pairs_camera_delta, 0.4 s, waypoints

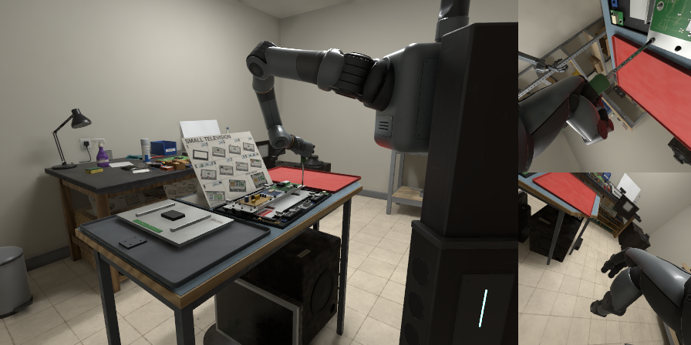R 985 -80 1150, 1 98 22, -54 -18 83, 63, tips 16 7 123, 27 86 125, 6 86 125, -16 86 121. L 221 -93 1306, 29 -1 96, -90 -35 26, 0, tips 23 -35 95, 24 -41 68, 6 -40 66, -13 -38 60. Base. Camera 370, -1 -98 -22

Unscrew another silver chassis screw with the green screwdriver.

R: position x=+0 y=+0 z=+1 rotation rx=+0.0 ry=+0.1 rz=+0.0 grip=-1 thumb thumb_x=+0 thumb_y=+1 thumb_z=+0 index index_x=+0 index_y=-1 index_z=+0 middle middle_x=+0 middle_y=+1 middle_z=+0 ring ring_x=+0 ring_y=+0 ring_z=+0 | L: position x=-29 y=+0 z=+4 rotation rx=-0.5 ry=-25.9 rz=-5.8 thumb thumb_x=+0 thumb_y=-1 thumb_z=-1 index index_x=+0 index_y=+0 index_z=-2 middle middle_x=+0 middle_y=-2 middle_z=-5 ring ring_x=+0 ring_y=-2 ring_z=+0
